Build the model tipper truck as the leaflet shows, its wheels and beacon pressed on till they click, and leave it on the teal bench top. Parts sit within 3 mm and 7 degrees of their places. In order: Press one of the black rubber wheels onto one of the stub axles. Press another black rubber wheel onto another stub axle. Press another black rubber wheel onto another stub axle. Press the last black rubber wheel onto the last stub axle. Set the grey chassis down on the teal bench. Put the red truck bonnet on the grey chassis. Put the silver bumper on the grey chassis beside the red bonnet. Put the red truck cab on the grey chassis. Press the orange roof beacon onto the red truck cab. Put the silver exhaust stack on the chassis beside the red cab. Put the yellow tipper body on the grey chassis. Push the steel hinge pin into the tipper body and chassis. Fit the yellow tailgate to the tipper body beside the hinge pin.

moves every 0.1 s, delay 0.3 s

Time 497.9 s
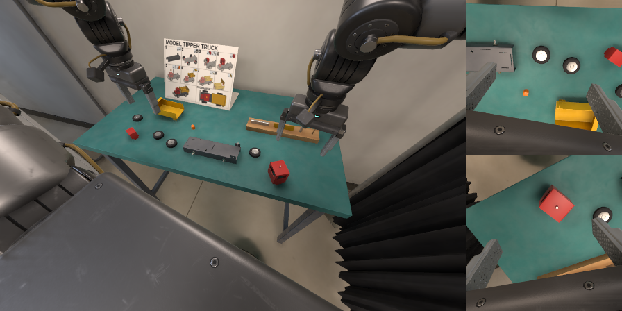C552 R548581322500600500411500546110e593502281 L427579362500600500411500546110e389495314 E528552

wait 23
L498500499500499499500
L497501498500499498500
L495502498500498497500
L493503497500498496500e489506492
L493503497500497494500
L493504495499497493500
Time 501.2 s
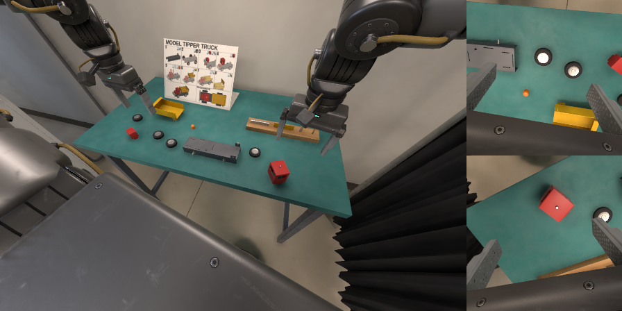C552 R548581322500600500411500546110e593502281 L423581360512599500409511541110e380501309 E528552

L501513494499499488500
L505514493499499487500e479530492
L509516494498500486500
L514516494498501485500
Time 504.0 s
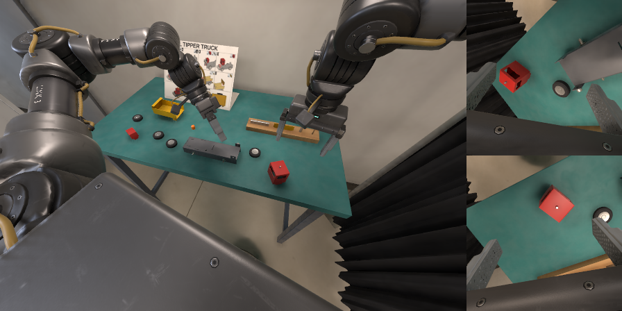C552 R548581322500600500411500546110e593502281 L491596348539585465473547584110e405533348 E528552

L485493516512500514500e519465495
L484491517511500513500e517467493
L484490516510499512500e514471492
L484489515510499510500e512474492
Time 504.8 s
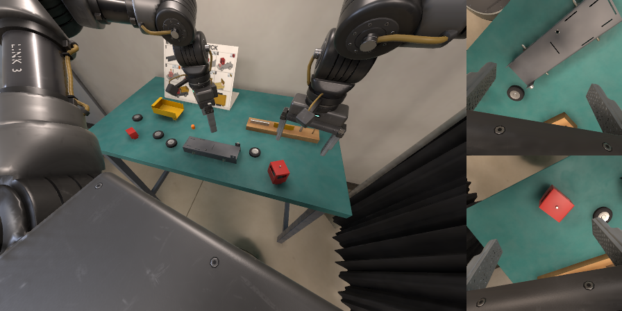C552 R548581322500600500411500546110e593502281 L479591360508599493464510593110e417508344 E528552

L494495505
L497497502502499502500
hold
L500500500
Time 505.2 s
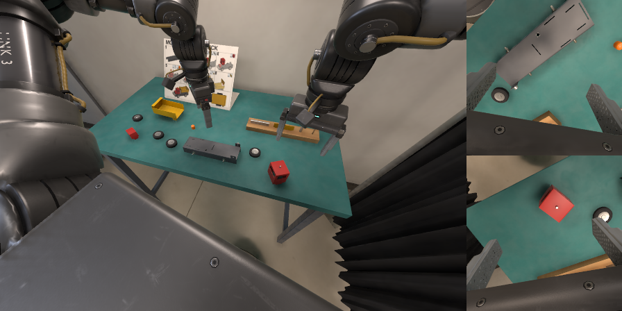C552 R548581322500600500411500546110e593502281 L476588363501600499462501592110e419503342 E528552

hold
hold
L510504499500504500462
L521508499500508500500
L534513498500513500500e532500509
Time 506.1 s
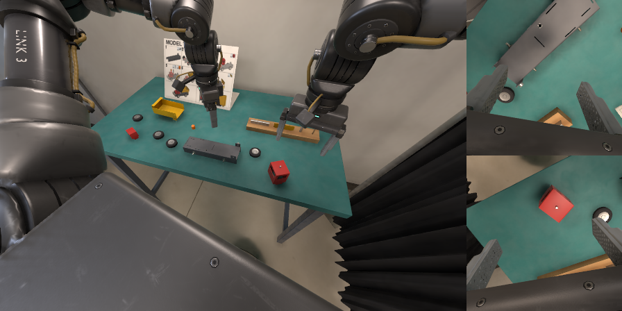C552 R548581322500600500411500546110e593502281 L487592363500600500476500597072e431503345 E528552

L546518496500517499500
L545519495500517500500
L543522495500517500500
L539524495500516499500
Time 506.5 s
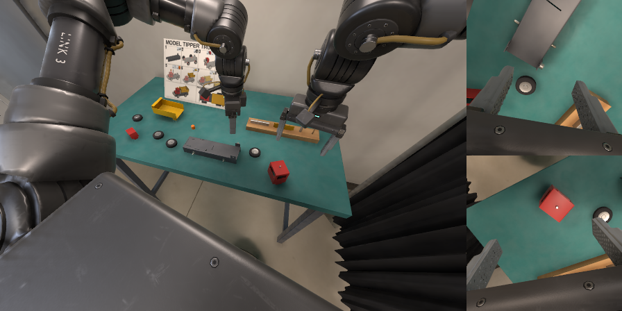C552 R548581322500600500411500546110e593502281 L505599362500600500499500600072e449506349 E528552

L533524496500513499500
L525520497500510499500e527511499
L518515498501507500500
L509507499
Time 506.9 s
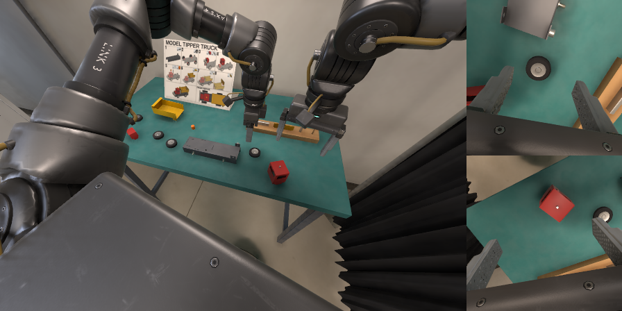C552 R548581322500600500411500546110e593502281 L521609360500600499521501598072e465512350 E528552

hold
L500500500500500499500
L499500500
hold
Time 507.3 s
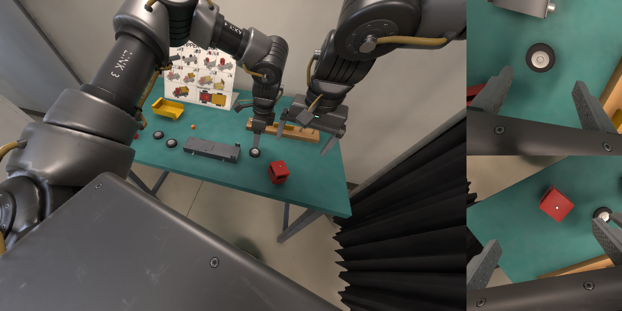C552 R548581322500600500411500546110e593502281 L526613359500600500527500596072e471514349 E528552

L500503499
L500508498
L499515497
L498522496
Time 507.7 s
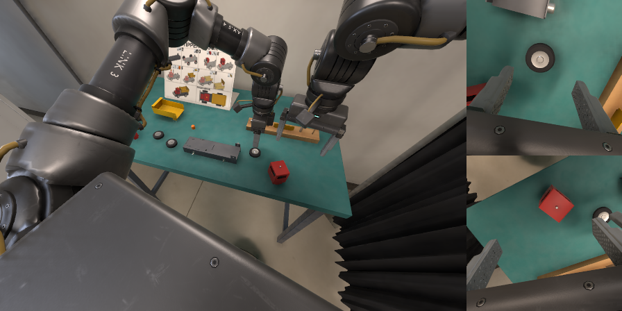C552 R548581322500600500411500546110e593502281 L526613359501600499527500596072e471514350 E528552

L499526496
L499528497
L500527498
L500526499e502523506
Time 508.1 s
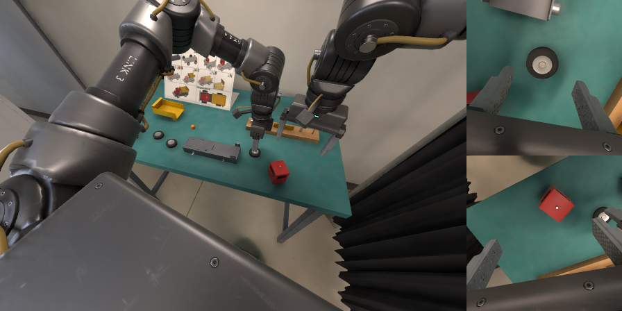C552 R548581322500600500411500546110e593502281 L525621358501600499527500596072e472520352 E528552

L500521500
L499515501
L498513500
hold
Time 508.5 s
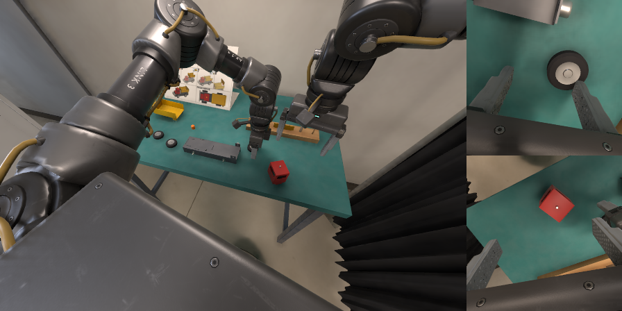C552 R548581322500600500411500546110e593502281 L526630358501600500527500596071e473527354 E528552

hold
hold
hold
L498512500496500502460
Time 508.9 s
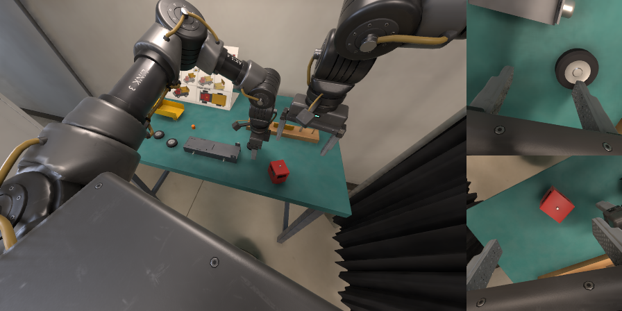C552 R548581323500600500411500546110e593502282 L526630359502600503527497596071e473528355 E528552

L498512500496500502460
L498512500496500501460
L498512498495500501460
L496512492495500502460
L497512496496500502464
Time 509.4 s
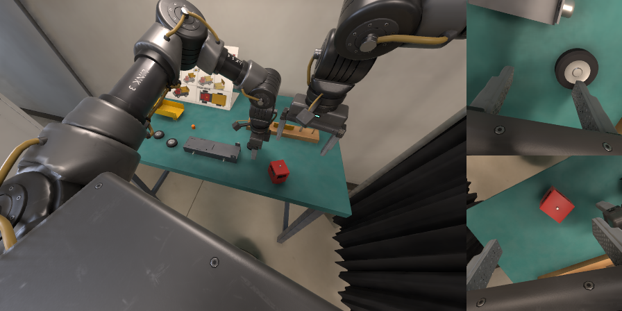C552 R548581322500600500411500546110e593502282 L526630360502600504526496596060e473527354 E528552

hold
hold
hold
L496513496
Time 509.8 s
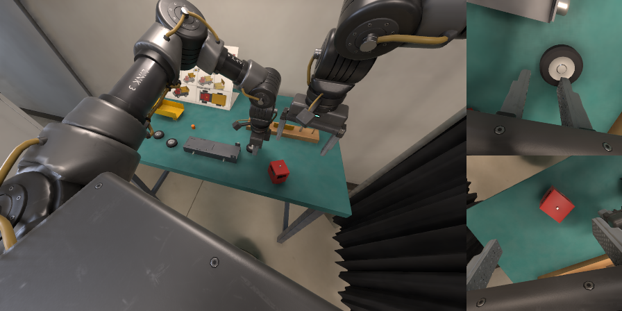C552 R548581323500600500411500546110e593502282 L526630359502600504527496596033e473527354 E528552

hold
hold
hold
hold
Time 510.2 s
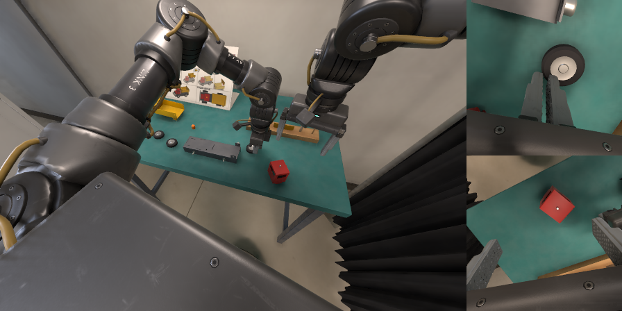C552 R548581323500600501411500546110e593502283 L526630358501600501527499596000e473528355 E528552

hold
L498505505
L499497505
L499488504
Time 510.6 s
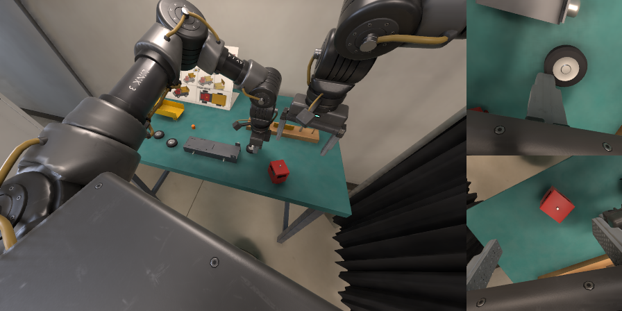C552 R548581323500600500411500546110e593502282 L526630358500600500527500596000e473528355 E528552

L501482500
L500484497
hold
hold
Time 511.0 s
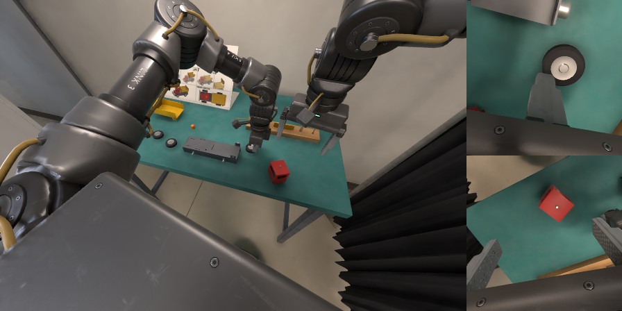C553 R548581322500600500411500546110e593501280 L525627357500600499527500596000e472525352 E528552

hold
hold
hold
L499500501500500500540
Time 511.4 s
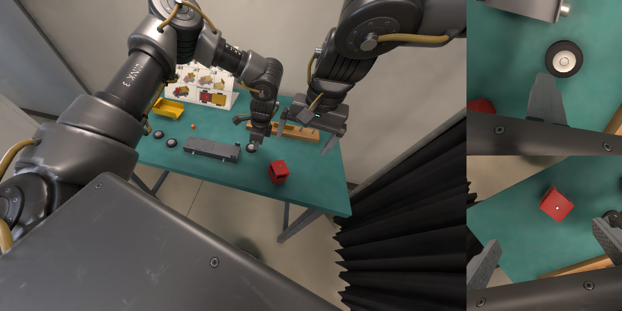C552 R548581322500600500411500546110e593502281 L525624357500600500527500596000e472524353 E528552

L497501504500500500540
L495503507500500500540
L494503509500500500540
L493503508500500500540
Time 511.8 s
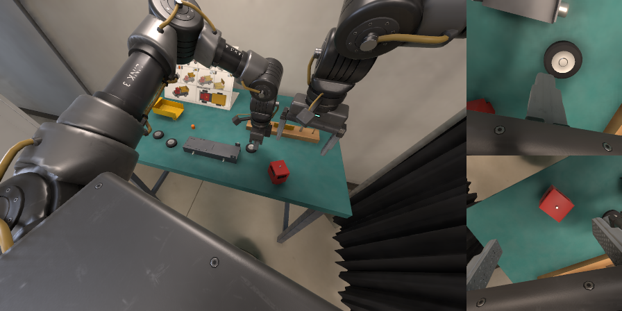C552 R548581322500600500411500546110e593502281 L525624358500600500527500596000e471524353 E528552

L494502506500500500540
L495502505500500500540
L497501504500500500540
L498501502500500500538
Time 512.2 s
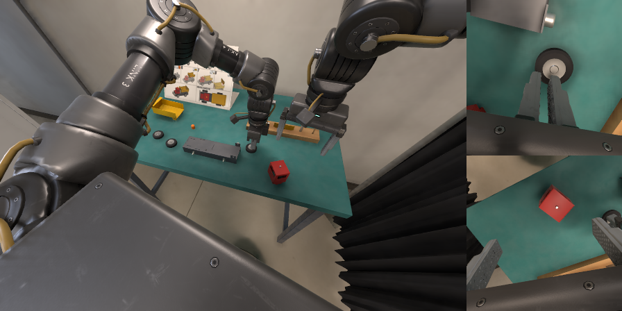C552 R548581322500600500411500546110e593502281 L523626361500600500527500596025e469525354 E528552

hold
L500500500
hold
hold
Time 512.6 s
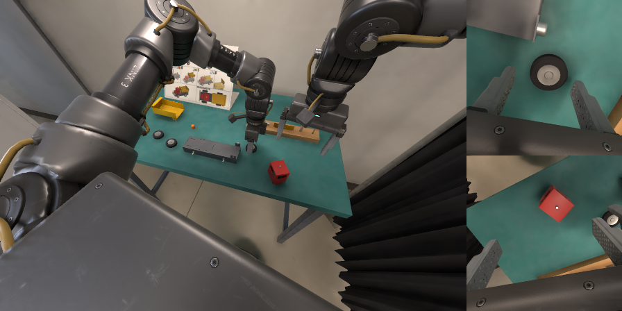C552 R548581322500600500411500546110e593502281 L522626362500600499527500596082e468525354 E528552

L500502501
L501504502
L501506503
L500508503
L499510502
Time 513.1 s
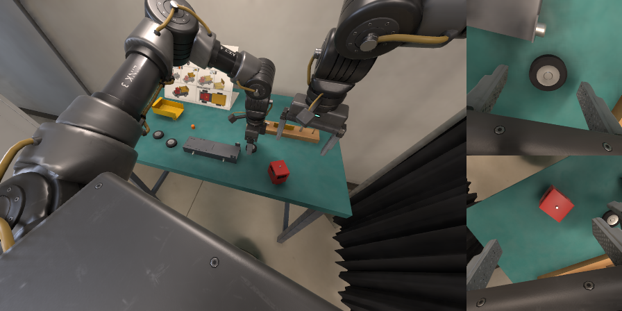C552 R548581322500600500411500546110e593502281 L522627363500600500527500596084e469526354 E528552

L500510501501499500500
L500509501
L500508500
L500506500
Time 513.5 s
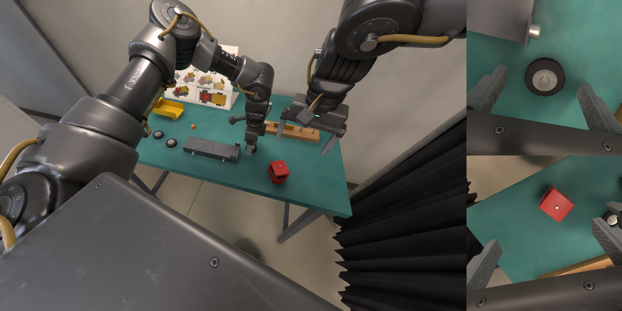C552 R548581322500600500411500546110e593502281 L522630364500600500526500596084e469529355 E528552

L500504500
L500502500
hold
hold
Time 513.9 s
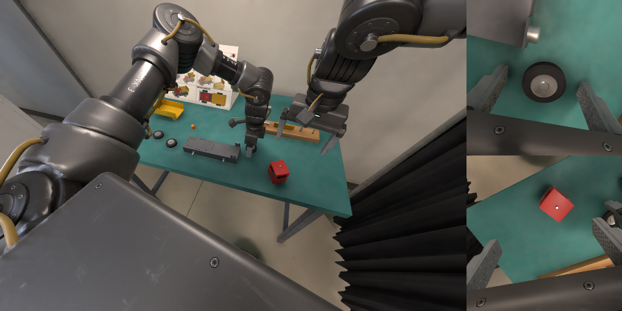C552 R548581322500600500411500546110e593502281 L522633364500600500526500597084e470530355 E528552

L500500499500500500460
L500500499500500500460
L500500500500500500460
hold
L500500500500500500460
L500500500500500500460
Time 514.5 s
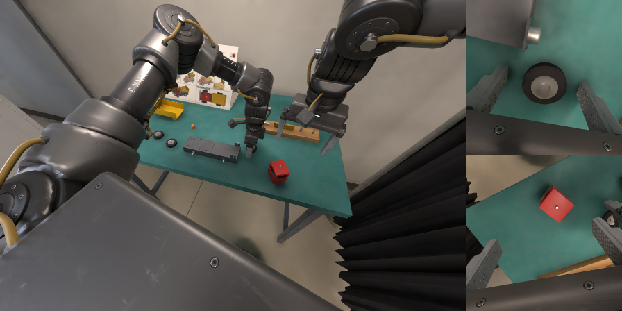C552 R548581322500600500411500546110e593502281 L522633364500600500526500597070e470531355 E528552

L501500500500500500490
L501500500500500500490
L500500500500500500490
hold
hold
